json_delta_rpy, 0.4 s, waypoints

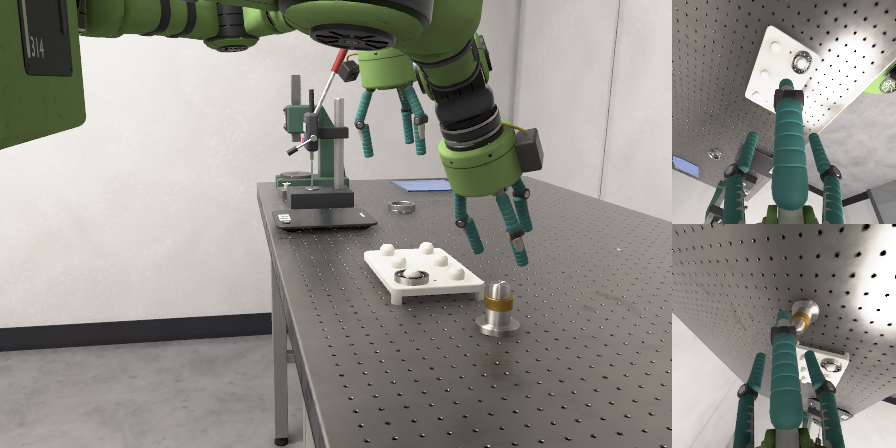R 611 37 126, 42 22 -88, -78 -40 -48, 60. L 532 242 218, 18 8 -98, -55 -82 -17, 78. Camera 291 -625 310, 16 96 -23, 99 -17 0

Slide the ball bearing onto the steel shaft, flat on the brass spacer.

{"right": {"position": {"x": -49.5, "y": -100.3, "z": 44.8}, "rotation": {"roll": 0.0, "pitch": 0.3, "yaw": 0.0}}, "left": {"position": {"x": 13.7, "y": -20.4, "z": -46.2}, "rotation": {"roll": 8.9, "pitch": -5.9, "yaw": -33.7}}}
